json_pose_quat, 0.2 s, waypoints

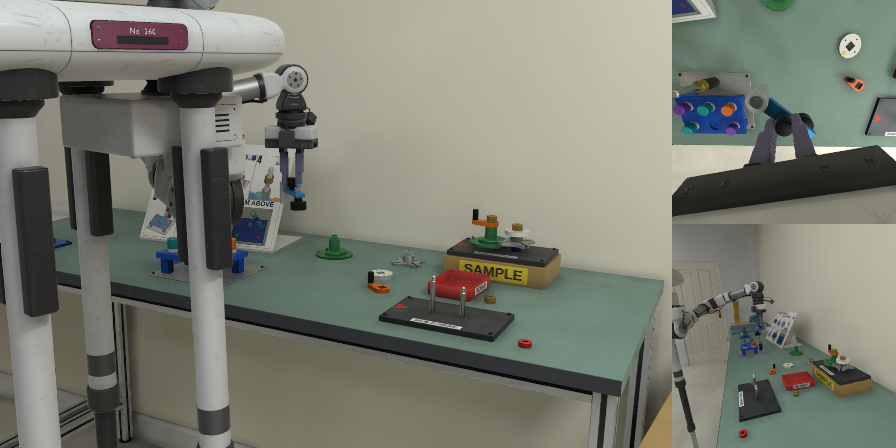R 644 200 233, 0 0 -100, 46 -89 1, 21. Base. Camera -543 -990 500, 73 65 -21, 67 -75 1
{"arm": {"position": [0.644, 0.200, 0.233], "rotation": [0.003, 0.972, 0.236, 0.001], "gripper": 0.021}, "base": [0.000, 0.000, 0.000]}

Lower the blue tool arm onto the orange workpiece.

{"arm": {"position": [0.630, 0.246, 0.232], "rotation": [-0.002, 0.980, 0.197, 0.002], "gripper": 0.001}}
